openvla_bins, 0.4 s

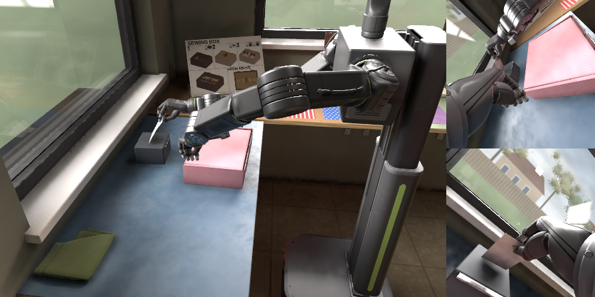R -230 -110 1306, -68 60 42, -73 -61 -31, 0, tips 13 34 103, 19 40 105, 3 42 103, -10 42 101, -23 41 91. L -88 29 1111, -2 81 59, 34 56 -75, 0, tips 11 -56 95, 17 -34 102, 3 -39 102, -10 -42 102, -23 -44 91. Base. Camera 753, -1 -85 -52

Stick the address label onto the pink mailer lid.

170 123 114 131 119 151 0 128 128 128 128 128 128 128 128 128 128 128 128 128 128 128 128 128 128 128 128 128 0 128 128 128 128 128 128 128 128 128 128 128 128 128 128 128 128 128 128
